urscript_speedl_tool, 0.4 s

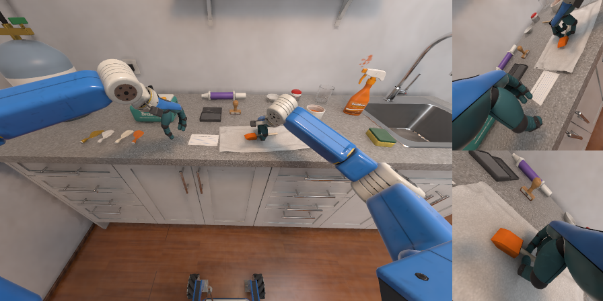R 155 423 537, 0 100 1, -3 -1 100, 0, tips 17 35 105, 19 56 108, 6 44 64. L -173 313 432, 0 100 0, -43 0 -90, 40, tips 15 -19 124, 21 -74 125, 4 -75 125. Base. Head 0 43. Camera 1335, 0 68 73, 100 0 0

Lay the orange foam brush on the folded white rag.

speedl(in_tool([0.000, 0.000, 0.001, 0.01, 0.00, 0.01]), a=5) # right
rq_move(231) # right
set_thumb([-0.003, -0.027, 0.004]) # right
set_index([-0.003, 0.029, 0.003]) # right
set_middle([0.000, 0.000, 0.004]) # right
speedl(in_tool([0.000, 0.000, 0.000, 0.00, 0.00, 0.00]), a=5) # left
rq_move(148) # left
set_thumb([0.000, 0.000, 0.000]) # left
set_index([0.000, 0.000, 0.000]) # left
set_middle([0.000, 0.000, 0.000]) # left
set_base([0.000, 0.000, 0.000])
set_head([0.00, 0.00])
